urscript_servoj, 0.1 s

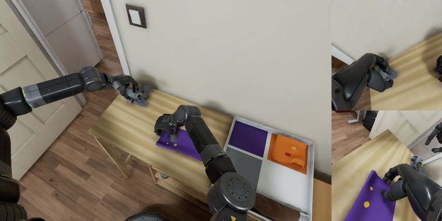R joints 73 0 -81 49 100 -62 -56, 521 106 856, -1 -2 -100, -9 100 -2, 23, tips 15 28 125, 24 67 125, 6 65 125, -10 40 66, -21 39 60. L joints 94 61 -98 93 74 -43 43, 582 303 982, 7 -21 -97, -100 2 -8, 29, tips 15 -25 124, 23 -69 125, 7 -69 125, -10 -40 66, -21 -39 60. Torso joints 312. Base. Camera 182 -123 1613, 50 31 -81, 47 -88 -5
servoj([1.2768, 0.0056, -1.4168, 0.8537, 1.7391, -1.0757, -0.9705]) # right
rq_move(194) # right
set_thumb([0.015, 0.028, 0.125]) # right
set_index([0.024, 0.067, 0.125]) # right
set_middle([0.006, 0.065, 0.125]) # right
set_ring([-0.010, 0.040, 0.066]) # right
set_little([-0.021, 0.039, 0.060]) # right
servoj([1.6402, 1.0606, -1.7185, 1.6165, 1.2927, -0.7489, 0.7423]) # left
rq_move(177) # left
set_thumb([0.015, -0.025, 0.124]) # left
set_index([0.023, -0.069, 0.125]) # left
set_middle([0.007, -0.069, 0.125]) # left
set_ring([-0.010, -0.040, 0.066]) # left
set_little([-0.021, -0.039, 0.060]) # left
set_torso([0.312])
set_base([0.000, 0.000, 0.0000])

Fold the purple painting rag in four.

servoj([1.2739, 0.0115, -1.4147, 0.8547, 1.7395, -1.0773, -0.9764]) # right
rq_move(216) # right
set_thumb([0.015, 0.033, 0.125]) # right
set_index([0.024, 0.063, 0.125]) # right
set_middle([0.006, 0.060, 0.125]) # right
set_ring([-0.010, 0.040, 0.065]) # right
set_little([-0.021, 0.039, 0.059]) # right
rq_move(178) # left
set_thumb([0.015, -0.024, 0.125]) # left
set_index([0.024, -0.069, 0.125]) # left
set_middle([0.007, -0.069, 0.126]) # left
set_ring([-0.010, -0.040, 0.065]) # left
set_little([-0.021, -0.039, 0.059]) # left
set_base([0.000, 0.000, -0.0002])
